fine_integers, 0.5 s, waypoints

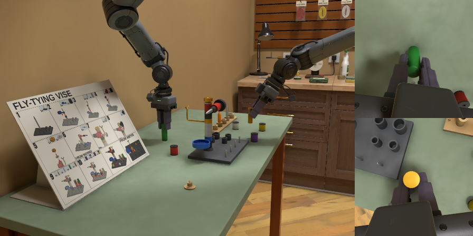R 308 -108 106, 19 54 -82, 94 -34 0, 17. L 439 210 59, 0 0 -100, -86 -50 0, 21. Base. Camera -839 594 424, 92 -32 -24, -33 -94 -3
30833,-10803,10581,-22161,-15520,-6957,1683,43897,21027,5938,27215,-15614,-43,2054,0,0,0

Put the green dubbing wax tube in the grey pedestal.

30681,5055,10379,-18029,-19228,-5645,1115,43870,21047,5844,27232,-15603,-37,1613,-1,-1,-2
